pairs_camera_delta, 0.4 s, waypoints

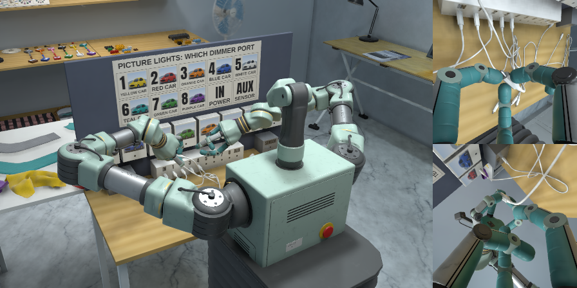R -55 8 1510, -89 45 12, 29 75 -60, 31, tips 0 28 102, 19 11 147, -19 11 146. L -134 49 1525, 34 39 86, 38 -89 26, 12, tips 0 16 132, 11 -6 132, -11 -7 132. Base. Camera 924, 0 -88 -47

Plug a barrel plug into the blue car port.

R: position x=+0 y=+0 z=+0 grip=-1 thumb thumb_x=+0 thumb_y=+0 thumb_z=+0 index index_x=+0 index_y=+0 index_z=+0 middle middle_x=+0 middle_y=+0 middle_z=+0 | L: position x=-3 y=-2 z=+2 rotation rx=+2.9 ry=+6.5 rz=+1.3 grip=-12 thumb thumb_x=+0 thumb_y=-4 thumb_z=-2 index index_x=-1 index_y=+2 index_z=-1 middle middle_x=+1 middle_y=+3 middle_z=-2 | base forward=+0 left=+0 turn_left=+0.0
